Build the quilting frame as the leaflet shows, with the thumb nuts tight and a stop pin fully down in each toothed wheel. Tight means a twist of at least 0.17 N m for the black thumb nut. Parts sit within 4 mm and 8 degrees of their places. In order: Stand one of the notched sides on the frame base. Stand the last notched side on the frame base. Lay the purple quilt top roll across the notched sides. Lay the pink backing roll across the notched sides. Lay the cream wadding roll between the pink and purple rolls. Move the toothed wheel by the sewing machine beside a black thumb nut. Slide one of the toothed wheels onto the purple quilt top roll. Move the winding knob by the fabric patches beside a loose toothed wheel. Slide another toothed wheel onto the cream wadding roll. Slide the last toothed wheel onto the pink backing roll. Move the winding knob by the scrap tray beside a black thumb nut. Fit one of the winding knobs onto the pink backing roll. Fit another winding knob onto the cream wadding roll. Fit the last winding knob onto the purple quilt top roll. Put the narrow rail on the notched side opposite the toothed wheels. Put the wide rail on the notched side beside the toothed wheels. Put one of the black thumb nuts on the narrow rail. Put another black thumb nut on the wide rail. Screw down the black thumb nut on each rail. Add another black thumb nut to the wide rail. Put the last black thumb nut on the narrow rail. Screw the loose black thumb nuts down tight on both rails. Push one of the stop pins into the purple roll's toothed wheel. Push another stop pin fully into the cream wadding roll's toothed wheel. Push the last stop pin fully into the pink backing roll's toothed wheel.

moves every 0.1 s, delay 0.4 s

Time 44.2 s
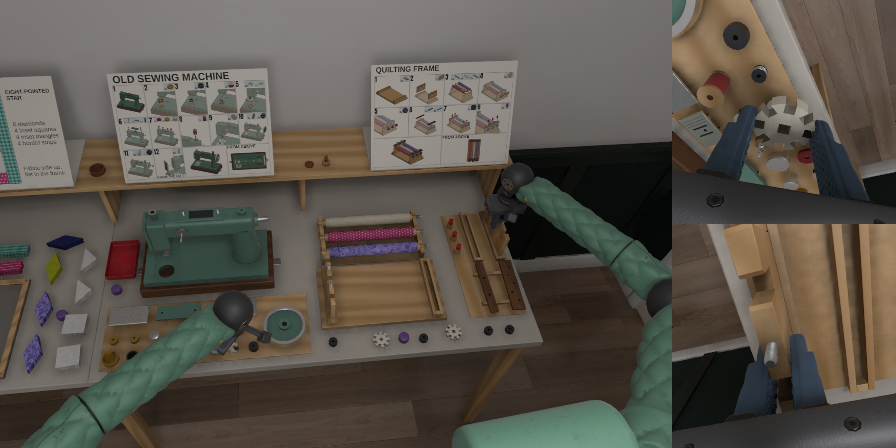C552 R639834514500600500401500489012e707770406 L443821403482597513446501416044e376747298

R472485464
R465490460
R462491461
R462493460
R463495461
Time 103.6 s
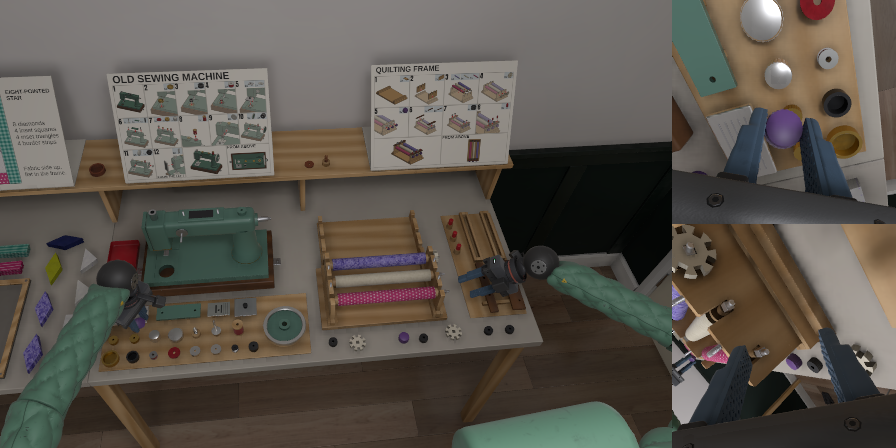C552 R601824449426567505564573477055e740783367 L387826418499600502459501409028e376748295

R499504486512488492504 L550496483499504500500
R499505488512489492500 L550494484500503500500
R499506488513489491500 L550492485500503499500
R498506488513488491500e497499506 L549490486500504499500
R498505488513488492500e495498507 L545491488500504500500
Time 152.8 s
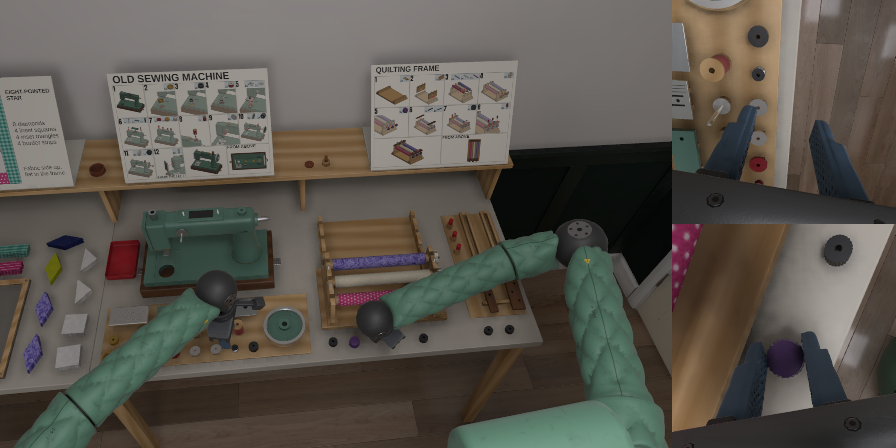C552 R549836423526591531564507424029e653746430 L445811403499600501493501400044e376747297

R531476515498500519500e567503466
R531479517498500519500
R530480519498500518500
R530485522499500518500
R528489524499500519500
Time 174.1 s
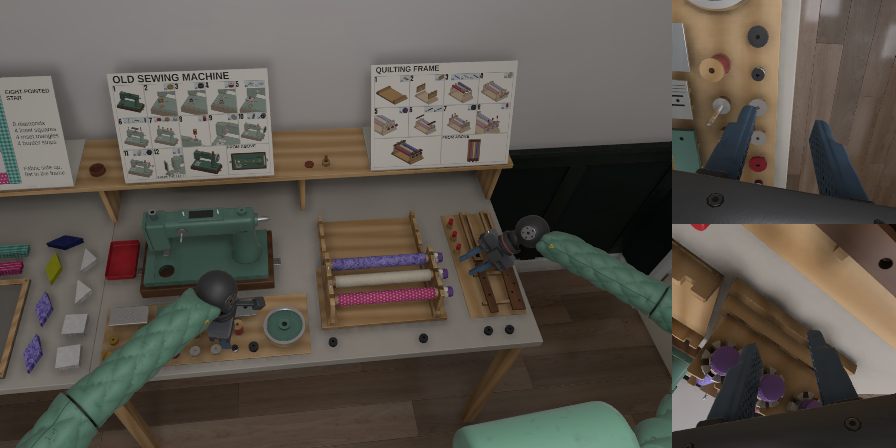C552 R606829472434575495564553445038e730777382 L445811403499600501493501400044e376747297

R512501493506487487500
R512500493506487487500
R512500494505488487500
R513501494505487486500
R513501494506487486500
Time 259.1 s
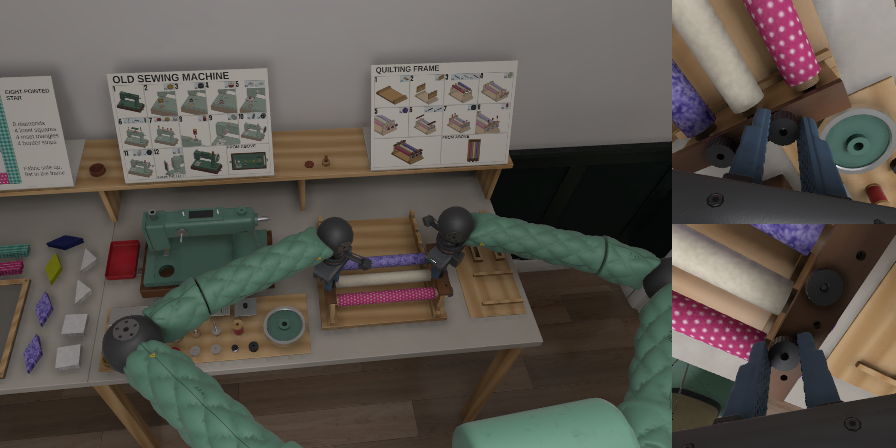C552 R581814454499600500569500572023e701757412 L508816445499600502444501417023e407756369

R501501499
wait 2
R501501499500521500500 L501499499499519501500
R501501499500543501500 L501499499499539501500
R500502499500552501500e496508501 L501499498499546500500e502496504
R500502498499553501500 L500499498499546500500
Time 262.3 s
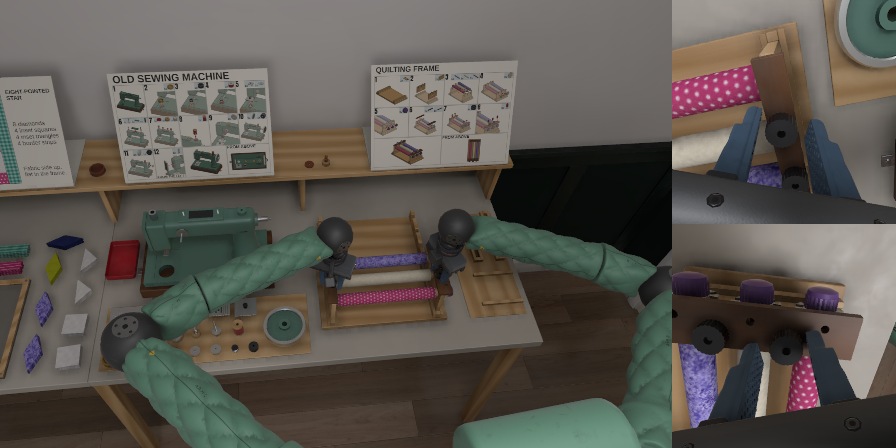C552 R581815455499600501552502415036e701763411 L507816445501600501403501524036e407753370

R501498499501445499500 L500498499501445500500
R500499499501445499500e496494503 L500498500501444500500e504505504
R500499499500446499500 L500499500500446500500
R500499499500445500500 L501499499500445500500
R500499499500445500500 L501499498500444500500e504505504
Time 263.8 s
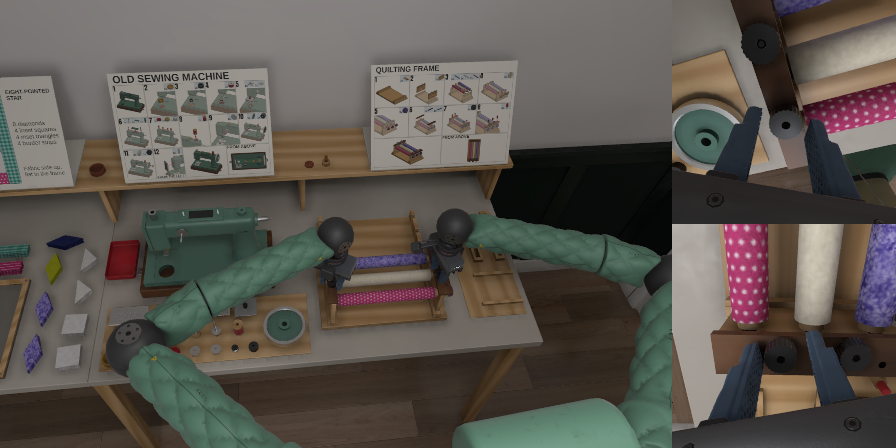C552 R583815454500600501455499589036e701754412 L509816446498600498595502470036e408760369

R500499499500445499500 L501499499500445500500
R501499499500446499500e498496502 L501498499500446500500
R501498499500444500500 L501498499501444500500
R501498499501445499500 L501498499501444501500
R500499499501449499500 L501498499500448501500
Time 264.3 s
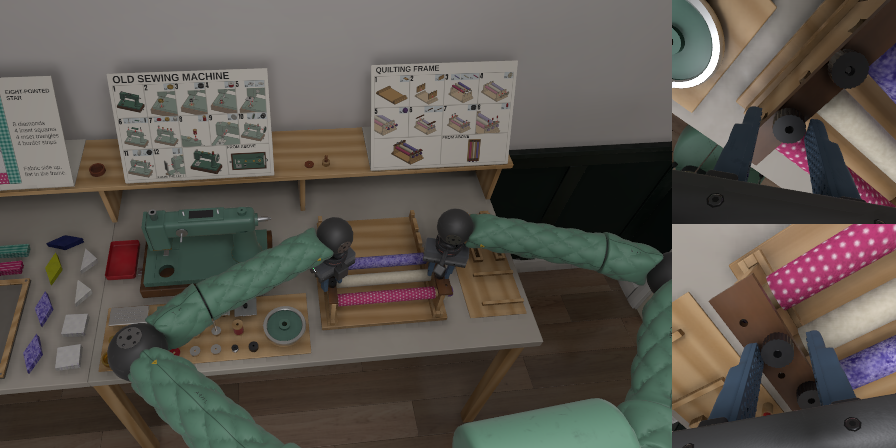C552 R583815455500600502402500518036e701752412 L508816446499600498581502558036e408763369

R500499499500465500500 L501499499500465500500
R500499499500486500500
L501498500500498500500
R500499499500500500479 L501498500500500500479
L500498499
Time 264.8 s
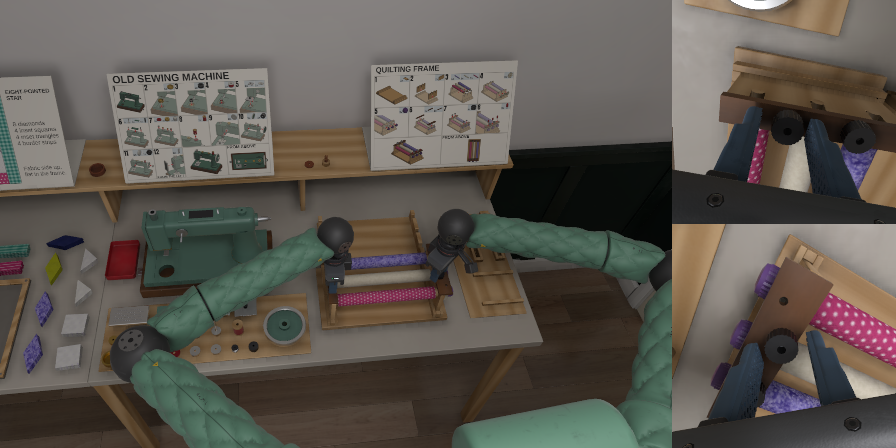C552 R582815456499600502432501426036e701750412 L508816446501600499494501600036e409766369

hold
hold
R501498499
hold
R501498499500503500500 L501498498500503500500
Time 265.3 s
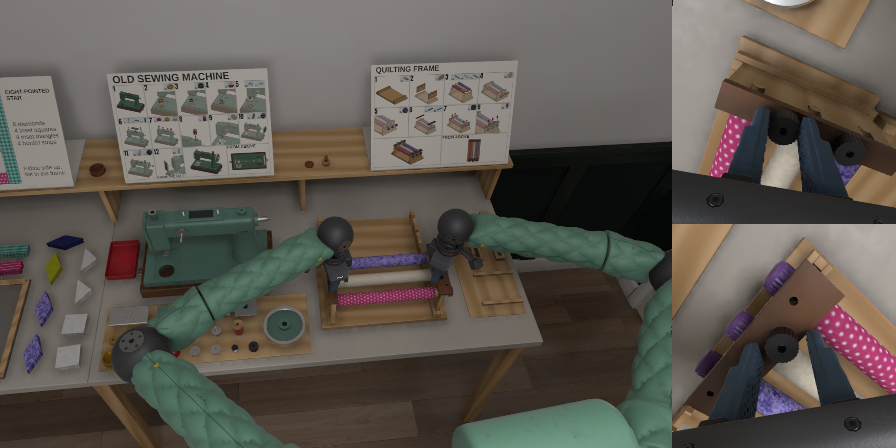C552 R582815456499600502450501413032e701750412 L507816446501600499473501596024e409767369

R500498499500521500500 L501498498500521500500e503497504
R500498499500542500500 L500498498500542500500
R500498498500552501500e494503503 L500499498499553500500
R500497498500554501500 L501499498499554500500
R500498498499554501500 L501499498500554500500
R500498498499554502500 L501499498500555500500e503497504
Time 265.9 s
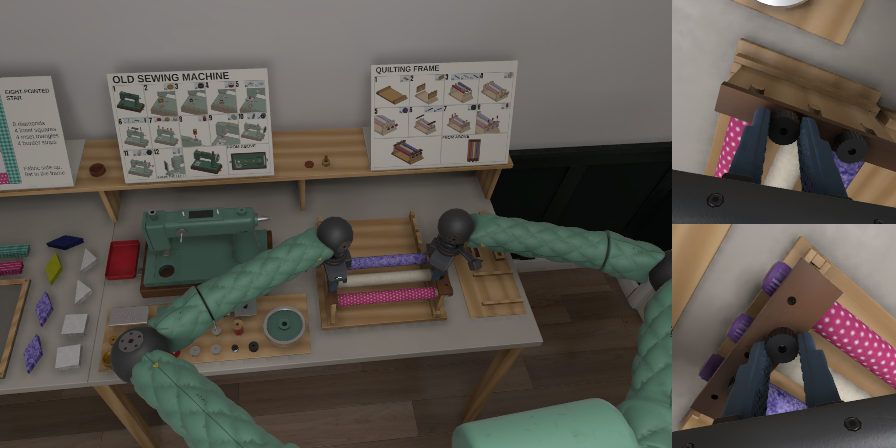C552 R582815456499600502439501421023e701750412 L507816446501600499485501599024e408766369

R499498498499555502500 L501499498499556500500
R498498498499555502500 L501499498499556500500
R498498498500555502500 L501499497499556500500e503495505
R497498498500555502500e498507501 L502499497499555499500
R497498498500555503500 L502499497499555499500
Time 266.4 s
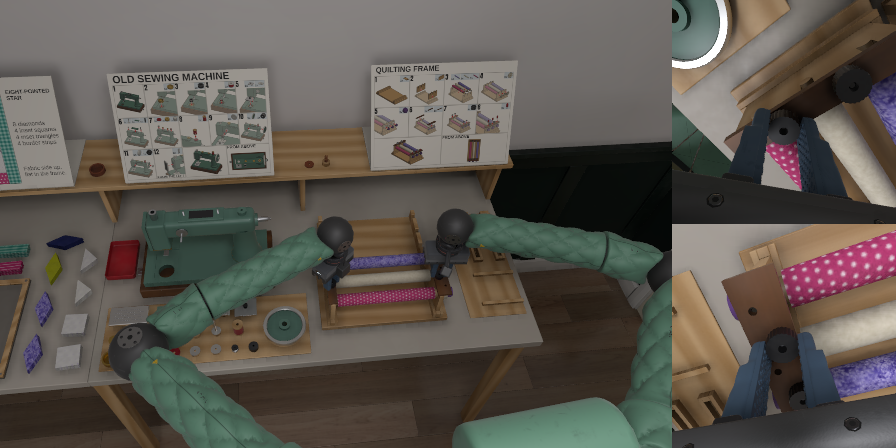C552 R583815456501600502400501508023e701751412 L508816447499600498575502566024e408763369

R497498499501555503500 L502498497499555500500
R496499499501556502500 L502499497499556500500
R496499500500554502500e496507502 L502499497498555499500
R496499500500555502500 L501499497498556499500
R497499501501555502500 L502499498499555500500e504497505
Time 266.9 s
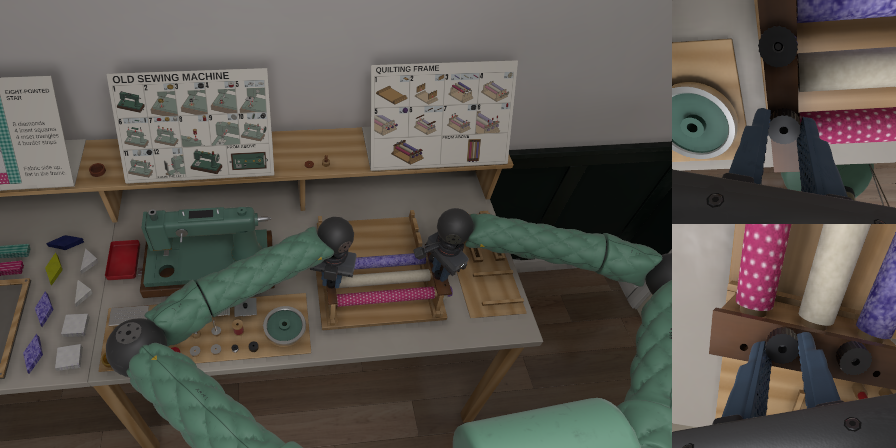C552 R584815454501600500455500589023e701754412 L509816447497600499596502471023e408759369

R497500501501554502500 L502500498499555500500
R498500501501555502500 L502500498498556499500
R498501501500556502500 L502500497498556499500
R498501501500556502500e496509501 L502500497498556500500e502496504
R499501502500556502500 L502500497498556500500
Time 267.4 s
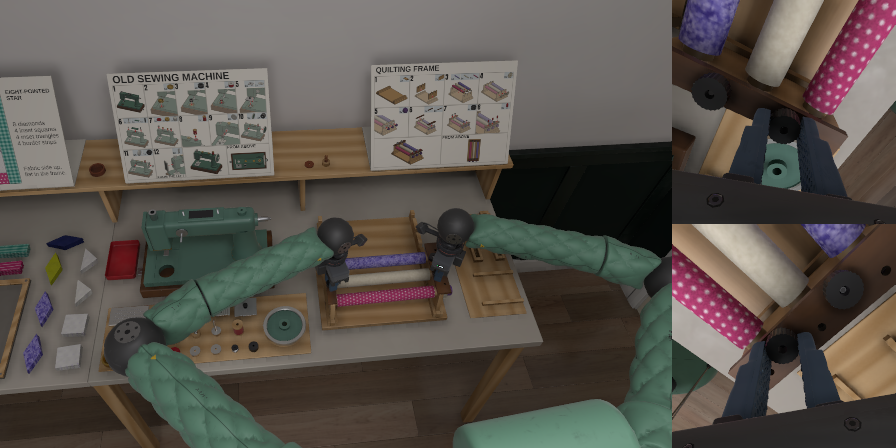C552 R582815453501600500553500585023e701756412 L509816445497600502524502403023e408757370

R499501502500555502500 L501500497498555500500
R500502502501554502500 L501500497498555500500
R500502502501555502500e497509500 L500500497498555500500
R500502501501555502500 L501500498499555500500
R499501501500556501500 L501500498499556500500
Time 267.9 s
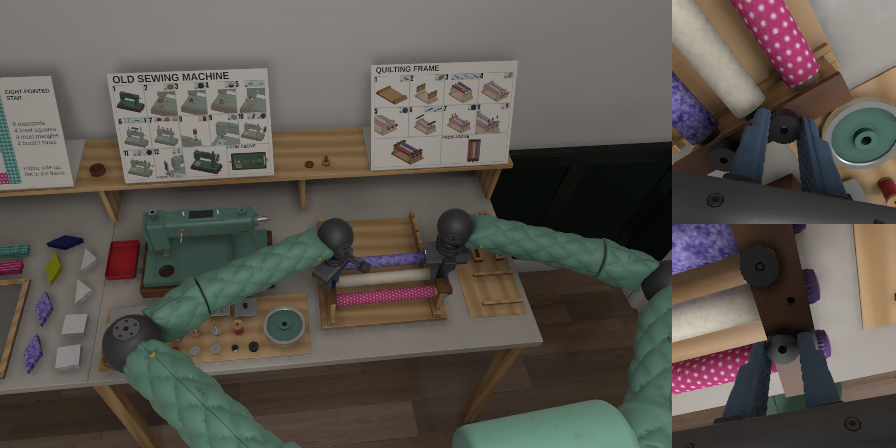C552 R581815454500600500600500498023e701759412 L508816445499600503429501430023e407755370

R499501501500554501500 L501500498499555500500e503497504
R500500501500553502500 L501500498499553500500
R501499501501536502500 L501499497499536500500
R501499500
R501499500501503500490
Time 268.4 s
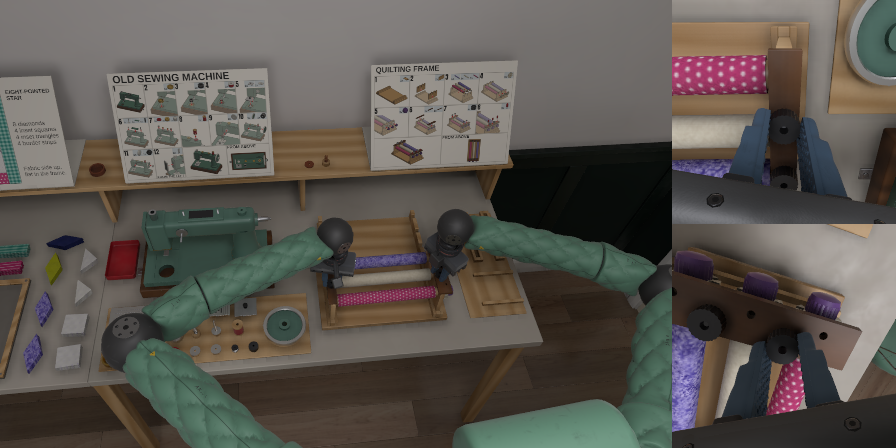C552 R581815455500600501551501414023e701763411 L507816445501600502403500523023e407754370

hold
hold
hold
hold
R501498500500499500515 L501500498499500500514
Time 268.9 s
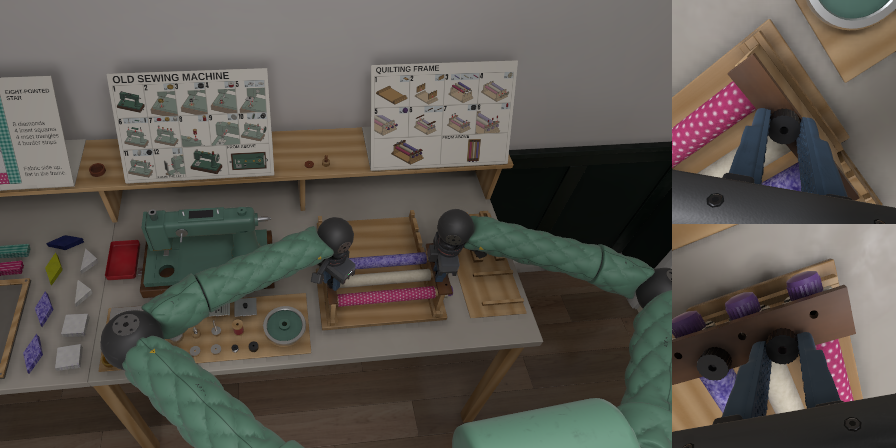C552 R581816456499600501501501400023e701766411 L507816446501600501427500568023e407752370

R501498500500499500513 L501500498499500500513
hold
hold
R500499499500489500500e498498502 L500498499500490500500
R500499500501468500500 L500498499500468500500
R501498500501452500500 L500498499501452500500
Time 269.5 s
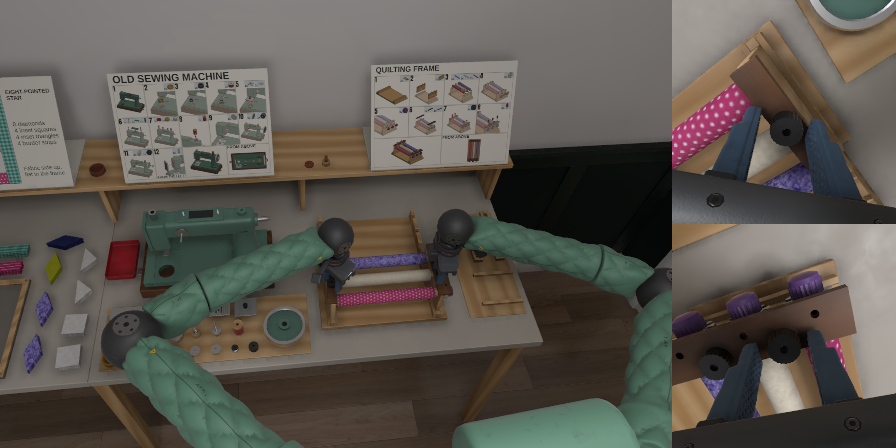C552 R581815456499600501501501400038e701766411 L507817445501600500427500568036e408752370

R501498499500445500500 L500498499501445500500e503504503
R501498498500445499500 L500498499501446500500
R500499498501445499500e497494503 L500498499500445500500
R500499498501444500500 L501499499500444500500
R500498499501445500500 L501499500501445500500
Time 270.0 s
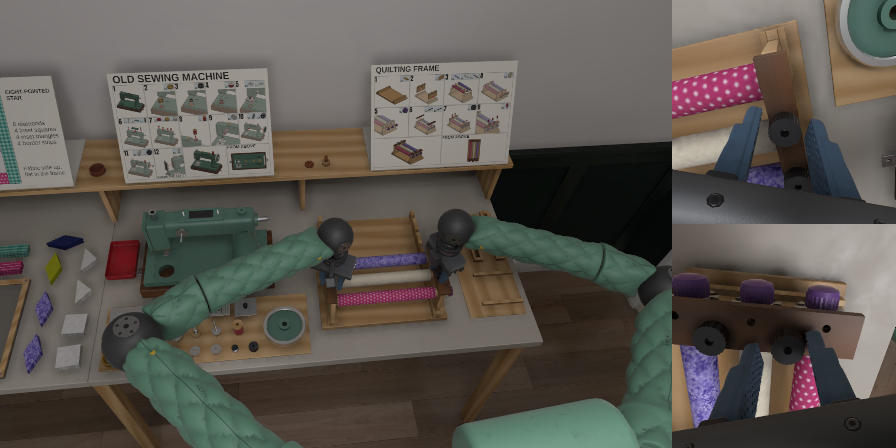C552 R581815456498600501550502414036e701764411 L507816445501600501403500524036e407753370

R501499499501445499500 L501499499501445500500
R501498499501445499500 L501498499501445500500e504504504
R500498499500444499500 L501498499501445500500
R500498499500444499500e497494503 L501499499500445500500
R500499499500445500500 L500499498500445500500
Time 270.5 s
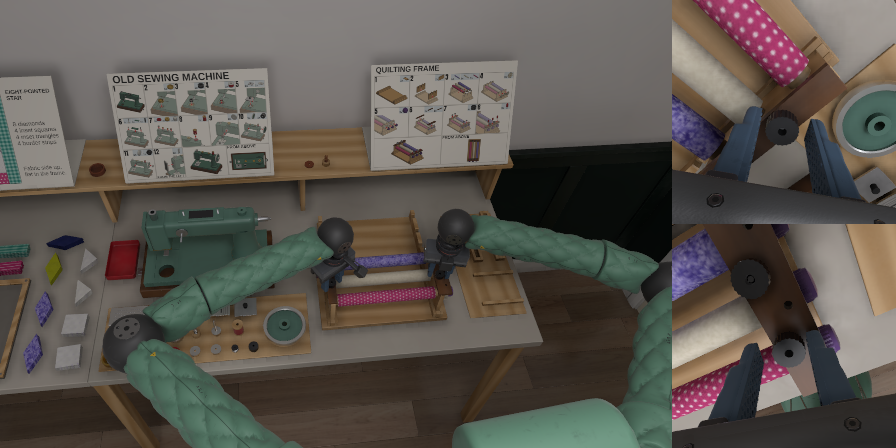C552 R581815454499600501600502498036e701760411 L508816445499600502429500430036e408755370

R501498499500445500500 L500499498501445500500
R501498499501445500500 L501499498501445500500e504507503
R501498499501444499500 L501498499500444500500
R501499500501445499500 L500498499500445500500
R500499500500446499500 L500499499501446501500e504506504
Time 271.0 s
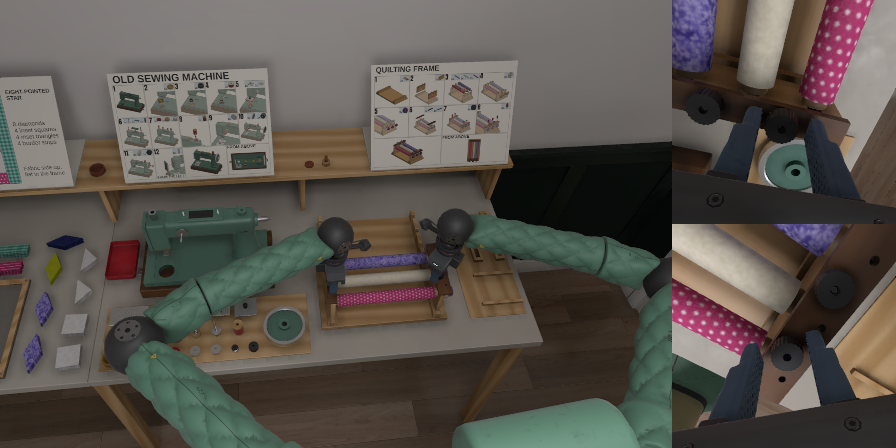C552 R581815454499600500554500584036e701757412 L509816445497600500522501403036e408757370

R500498500500445500500e496495503 L500499499501445501500
R501498499500445500500 L501498499500446500500
R501498499501445499500 L501499499500445500500
R500499499501446499500 L501499499501446500500
R500499499500445499500 L501499499501445500500e504506503
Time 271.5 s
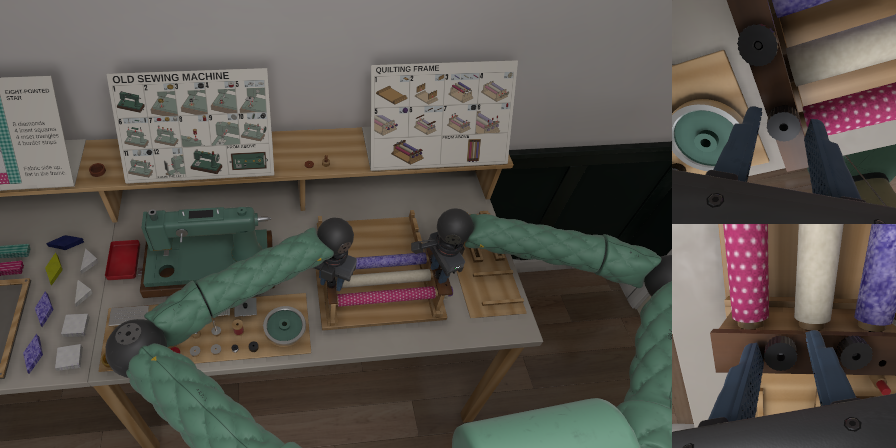C552 R582815454500600501455499589036e701755412 L509816446497600499595502469036e408760369

R501499499500445499500 L500498499500445500500
R501499499500445500500 L500498499500445500500
R500498499501445500500e497498502 L501499499500445501500
R500498499501445500500 L501499499500445501500
R500498498501445499500 L501498499501445500500e504506503
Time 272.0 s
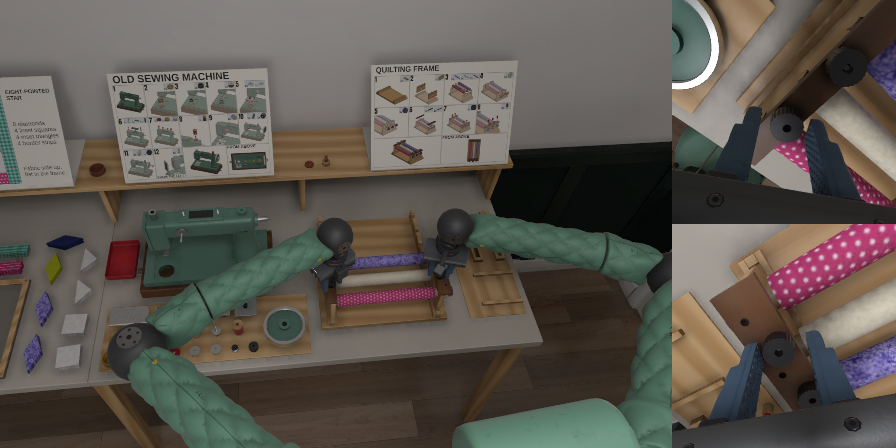C552 R583815455500600501400500508036e701752412 L508817446500600498576502565036e408763369

R500500498500454499500 L501498499501455500500
R500499499500477499500 L500498499500477500500
R501499499500494500500
hold
R500499499500500500479 L501498499500501500479
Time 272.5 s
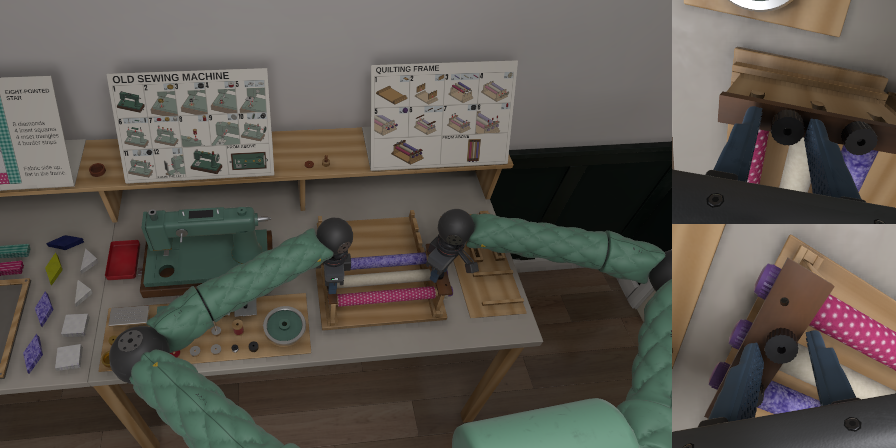C552 R582815456499600502441501420036e701750412 L507816446501600499485501599036e408766369

hold
hold
L501499499
hold
hold
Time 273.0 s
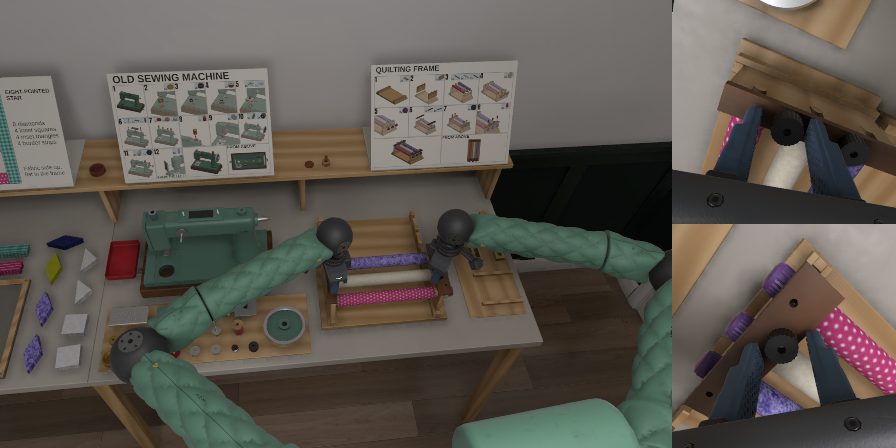C552 R582815456499600502451501413032e701750412 L507816446501600499474501597036e408766369

R501498499500511500500 L501499498500510500500
R501498499500532501500e496502502 L501499498500531500500
R501498499500549501500 L501499498500549500500
R500498498500554501500 L501499498499555500500
R500498498499555501500 L501499498499556500500
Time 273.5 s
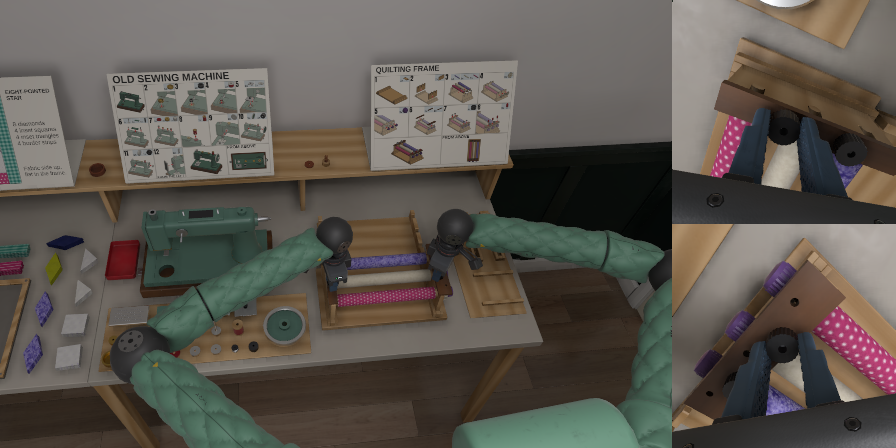C552 R582815456499600502450501414023e701750413 L507816446501600499475501597023e408766369

R500498498499555501500 L501500498499556500500e503495505
R500498497499556502500 L501500498499557500500
R499498498499555502500e496505502 L501500497499556500500
R498498498499555502500 L501500497499556499500
R497498498500555502500 L501500497499556499500
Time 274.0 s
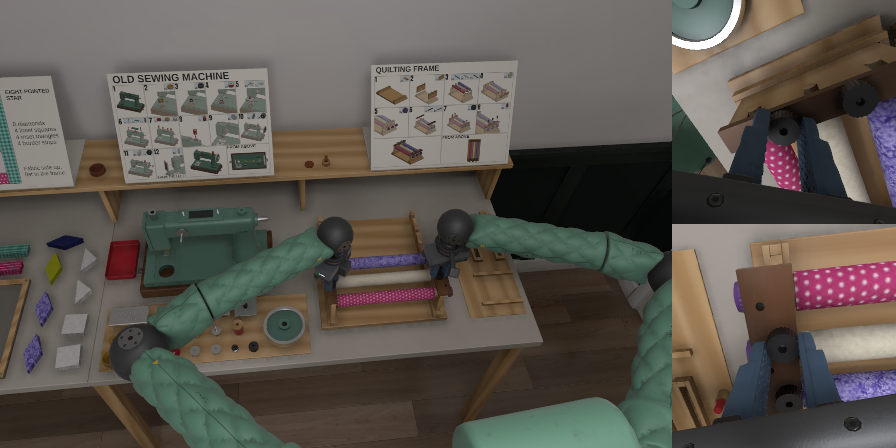C552 R583815456500600502401501487023e701751412 L508816447500600498560502580023e408764369

R497498499500555502500 L501500497499556500500e504497505
R497498499500556502500 L501500497499557500500
R497498499500555502500 L501500497499556500500
R497498499501555502500 L501500497499556500500
R497499500501555502500e496507502 L502500497498556500500e504496505
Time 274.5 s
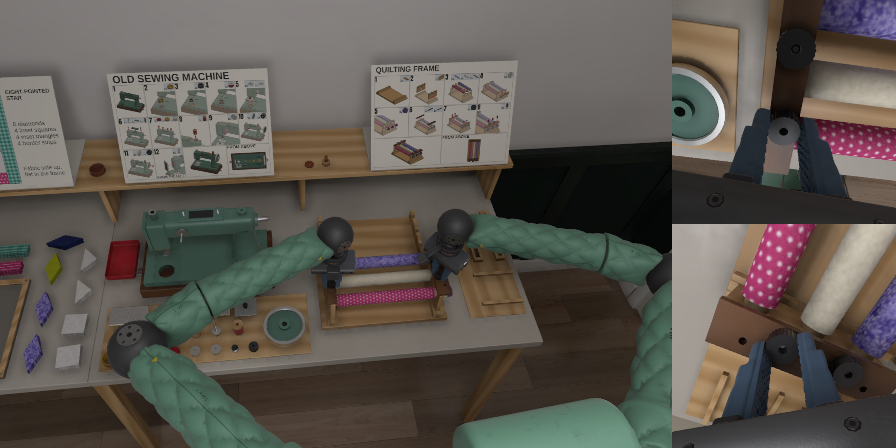C552 R584815454501600501437500578023e701753412 L509816447498600499599502490023e408761369

R497499500500554502500 L502500498498555500500
R497500501500555502500 L502500498499556500500
R498500501500555502500 L501500497499556499500
R498501501500556502500e497508501 L501500497498557499500
R499501501500556502500 L501499497498556500500e504496505
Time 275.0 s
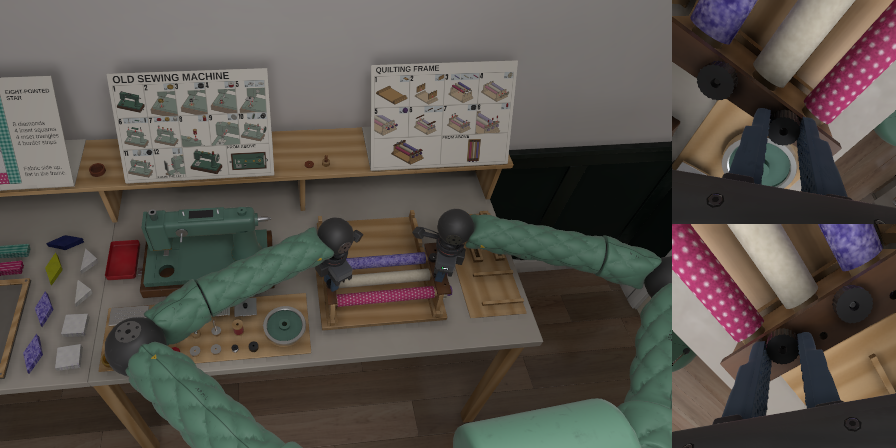C552 R583815453501600501534499594023e701756412 L509817446497600501543502410023e408758370

R499501501500554501500 L501499497498555500500
R499501502500555501500 L501499497498556500500
R499501502500556502500 L501499498498557500500
R500501502501555502500 L501499498499556500500e503497504
R500501502501555502500 L501499497499555500500
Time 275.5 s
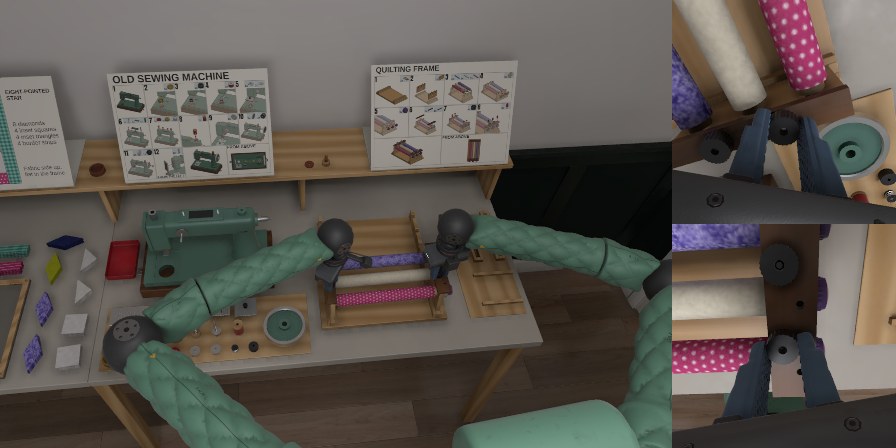C552 R581815454499600500598500520023e701758412 L508817445498600503446501416023e407756370

R500501502501556501500e498510500 L501499497499556500500
R500500502500555501500 L501499497499556500500
R500500501500556502500 L501499498499557500500
R501500501501544501500e498507500 L501499498499545500500e504498504
R501500500501522501500 L501499498499523500500
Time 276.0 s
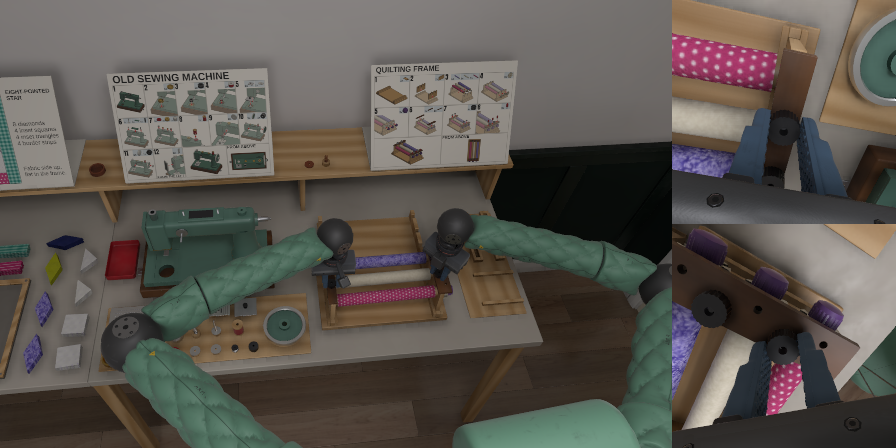C552 R581815455499600501568501427023e701762411 L508817445500600502400500503023e407754370

R501500500501507501500
hold
hold
R500499501500500500515 L501499497499501500515
R500499501500500500513 L501499497499501500513
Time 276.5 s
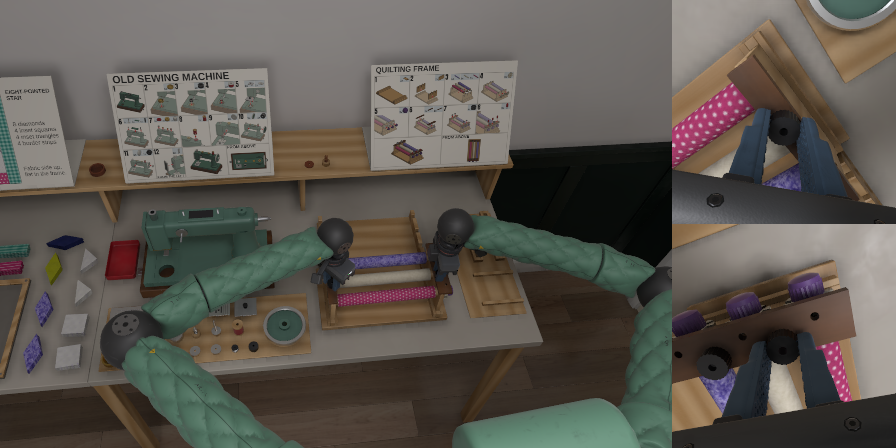C552 R581815456499600501503501400023e701765411 L507817446501600501427500569023e407752370

hold
hold
R501498498501498500500 L501498499500498499500
R501498498501481500500 L500498499500481500500
R500499499500460500500 L500498499500460500500
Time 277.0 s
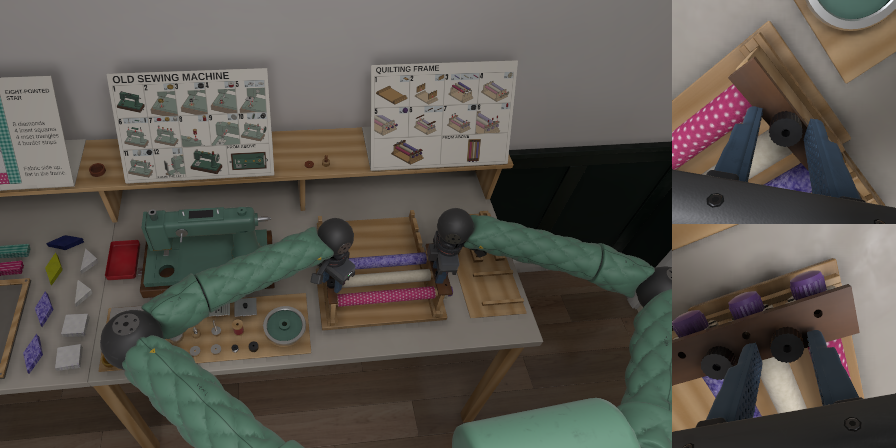C552 R581816456499600501502501400038e701765411 L507817445501600500428500569038e408752370

R500499499500448499500 L501498500501449500500
R500499499501445499500e496494503 L500499500501446500500e504505505
R500498499501445500500 L500499499500445500500
R500498499500445500500 L500498499500444500500
R500499499500445499500 L500498499501445500500
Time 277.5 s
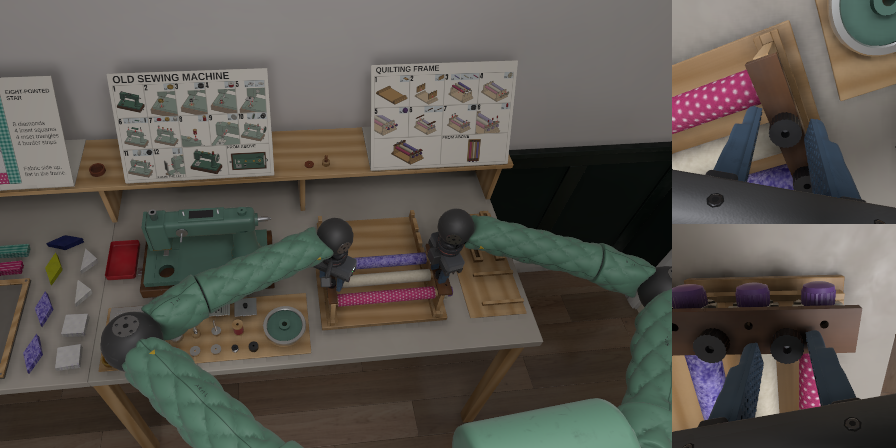C552 R581815456498600501531502405036e701764411 L507816445501600501411501545036e407753370

R501499499501445499500e496495503 L501499498501446500500e504504504
R501499499501445500500 L501499498500446500500
R501498498501446500500 L501498499500445500500
R501499498501446499500 L500499499501446500500
R501498499500445499500e496496503 L500498500501445501500
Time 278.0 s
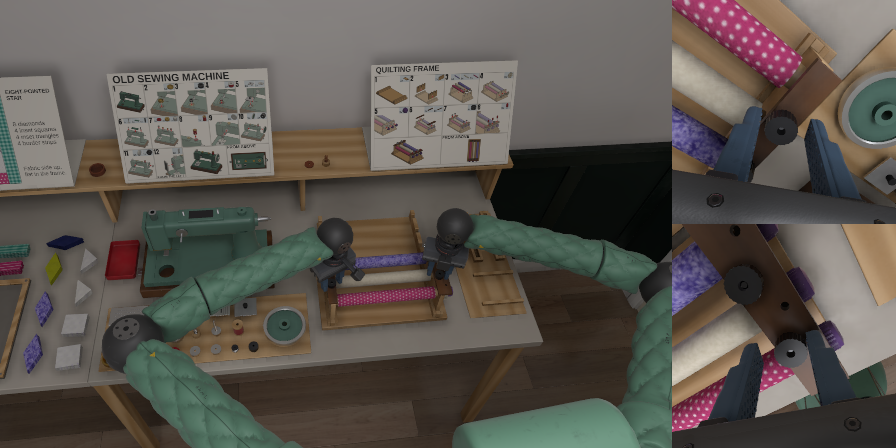C552 R580816455499600500597501477036e701761412 L508816445499600502415501448036e407755370

R500498499500446499500 L501498499500446500500
R500498499500445500500 L501499499500445500500e504505504
R501499499500446500500 L501499499501445500500
R502498500501445500500e498494502 L501498500501445501500
R501499499501445500500 L501498499500446500500
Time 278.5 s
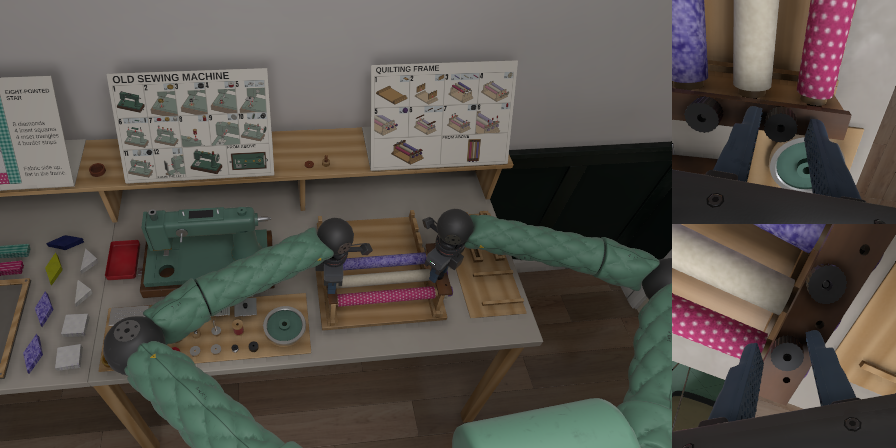C552 R581815454500600500563500578036e701758412 L509816445497600501510501401036e408757370

R500499499501445499500 L501498499501445500500
R500498500501445499500 L500499499501444500500e504506503
R500498500500446499500 L500499499500445500500
R501498499500445499500 L500498499500445500500
R501499499500445499500 L501498499500445501500
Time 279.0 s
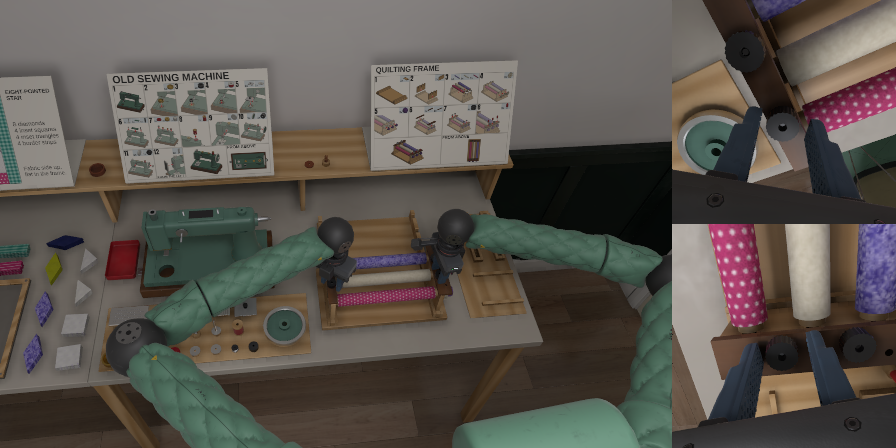C552 R583816454499600501476499597036e701754412 L509816446498600499585501447036e408759370

R501498499500445500500 L501498499501445501500e504505504
R500498499500445500500e498496502 L501499499501445500500
R501499499501445500500 L500499499500445500500
R500499498501445499500 L500499499500446500500
R501500498501445499500 L501499499501445500500
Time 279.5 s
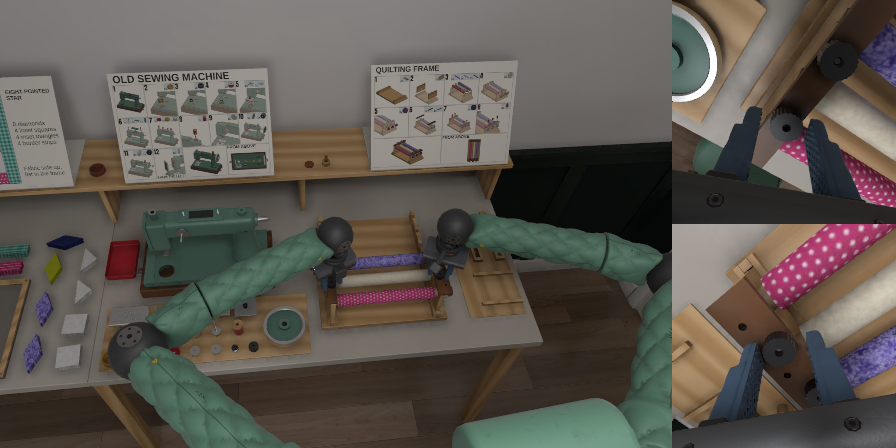C552 R583815455500600501402500521036e701752412 L508816447499600497584502555036e408762369

R500499499501447499500 L501498499501447500500e504505503
R501498499500464499500 L501499499500464500500
hold
R501499499500497500500
R500499499500500500479 L500498499500500500479
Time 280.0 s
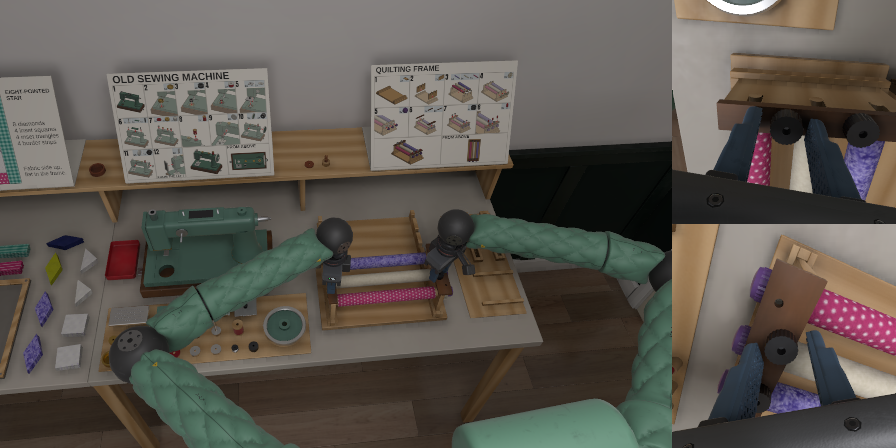C552 R582816456499600502425501434036e701750412 L507817446501600499506501600036e408765369

hold
hold
hold
R501498499500502501500 L501499498500502500500
R501498499500518501500 L501499498500519500500
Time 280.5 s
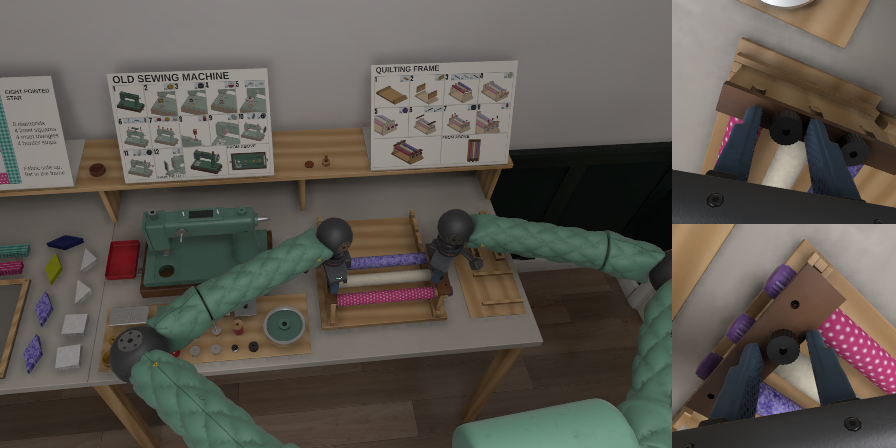C552 R582816456499600502450501413026e701750412 L507817446502600499474501597036e408766369

R501498499500540501500e496503502 L502499498500540500500
R500498499500552500500 L501499498499552500500
R500498498500555501500 L501499498499556500500
R500498498500555501500 L501499497499556500500
R500498498499555501500e496506502 L501499497500555500500e504497505
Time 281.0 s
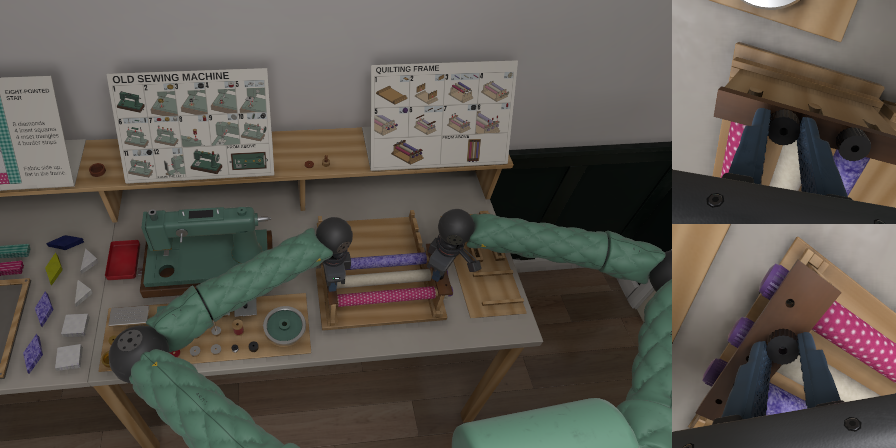C552 R582816456499600502435501424023e702750412 L507816446501600499493501600023e408765369

R500498498499555502500 L501499497499556500500
R499499499500555502500 L500500497499556500500
R499499499500554502500 L501500497499555500500e502495504
R499499499500555502500 L500500497499556500500
R499499500500555502500e497508501 L501500498499556500500
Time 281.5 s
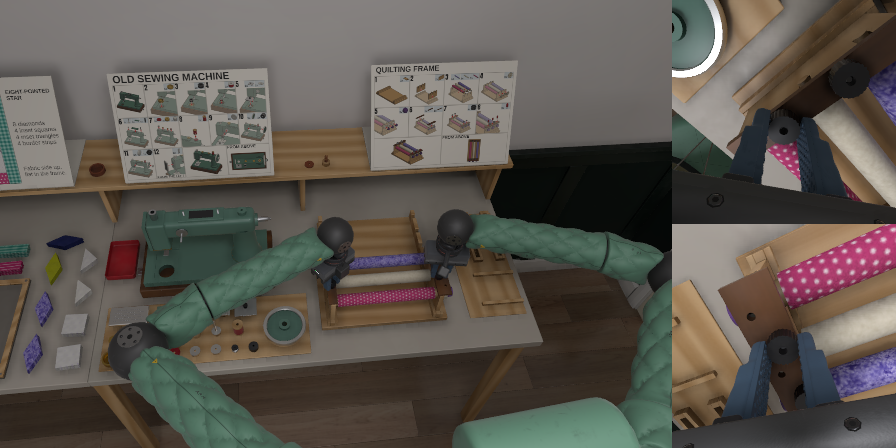C552 R583816455501600502400500506023e701751412 L508816447499600498574502567023e408763369

R498498500500555502500 L500500498498556500500
R498498500500555502500 L501500498498556500500
R498499500500554502500e498506501 L502499498499555500500
R498500500500556502500 L502499498499557499500
R498500501500556501500 L502499498499556499500
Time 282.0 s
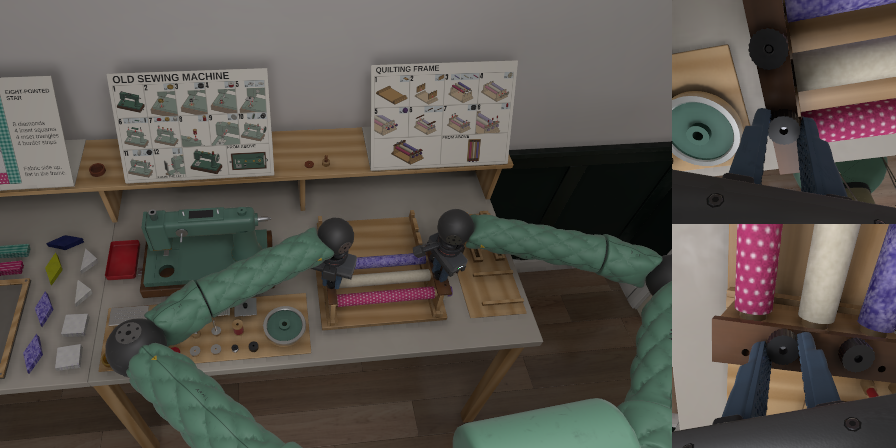C552 R583816454501600501463500593023e701754412 L509816446497600499592503461023e408759369

R498501501500554501500 L502499498499555499500e503495504
R499501501500556501500 L502499499498557499500
R499501501500556501500 L502499499498557500500
R499501501500555502500 L502499498498555500500
R499501502501555502500e498509500 L502498497499555499500
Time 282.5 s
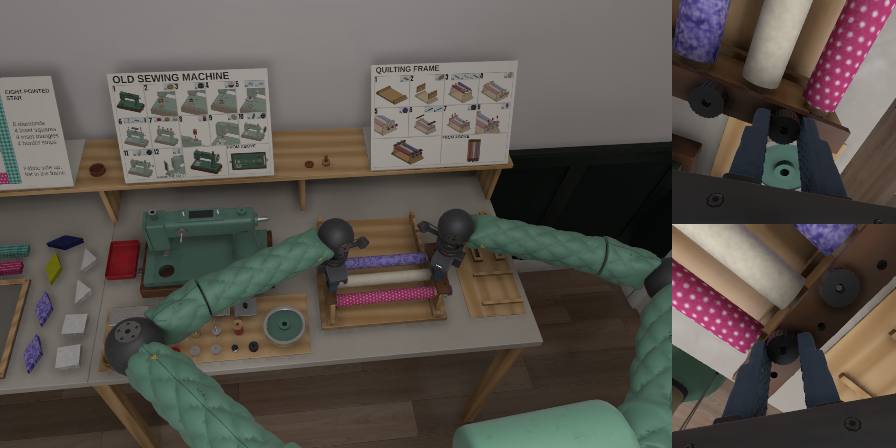C552 R582815453500600500559500580023e701756412 L509817445497600502516502401023e408758370

R499501502501555502500 L501498497499556499500
R499501502500555502500 L501499498498556500500
R500501502500555502500 L501499498498555500500e504497505
R500501502501555501500 L501499498499556500500
R500501501501554501500e496508501 L501498498499555500500
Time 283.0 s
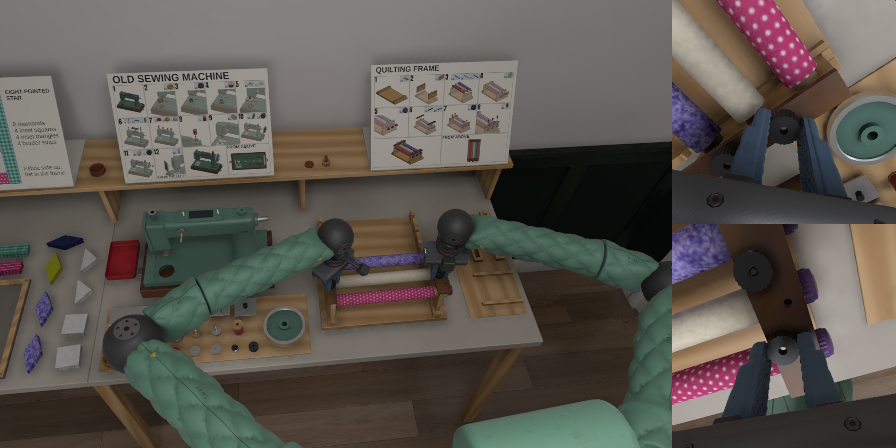C552 R581815454500600500600500490023e701760412 L508817445499600503423501436023e408755370

R500501501501555501500 L501499498499556500500
R500500501500553502500 L501499498499554500500e503497504
R500500500500536502500 L501499498499537500490
R501500500501515501500 L501499497499516499500
hold
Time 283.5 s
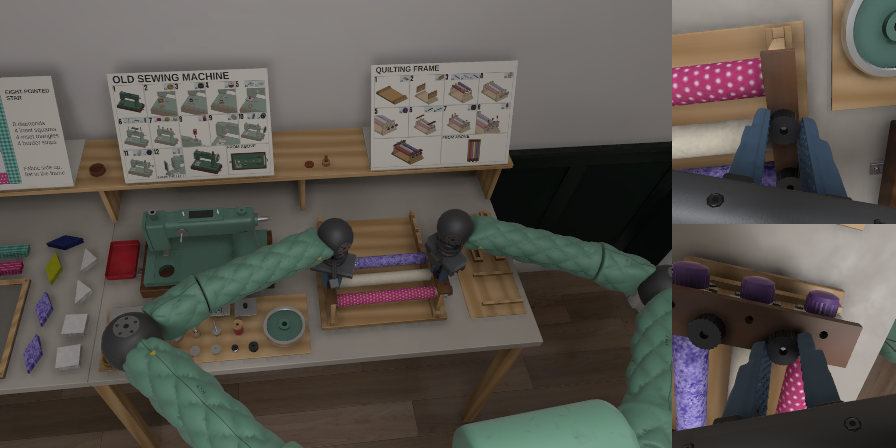C552 R581815455499600501543501410023e701763411 L507817445500600501405500533023e408753370

R500499500500500500490
hold
hold
R501499500500500500514 L502499498499500500515
R501499500500500500513 L502499498499500500513
